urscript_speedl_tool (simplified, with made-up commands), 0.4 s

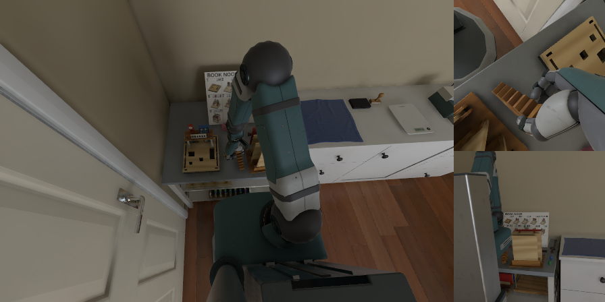R 72 800 424, 58 80 15, -77 60 -20, 20, tips 16 41 122, 23 75 100, 5 77 105. Base. Head -3 61. Camera 1651, 0 88 48, 100 0 0

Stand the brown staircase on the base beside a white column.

speedl(in_tool([0.000, -0.005, -0.008, 0.00, 0.00, 0.00]), a=5)
rq_move(241)
set_thumb([0.003, 0.003, 0.002])
set_index([0.000, 0.000, 0.000])
set_middle([0.000, 0.000, 0.000])
set_base([0.000, 0.000, 0.000])
set_head([0.00, 0.00])
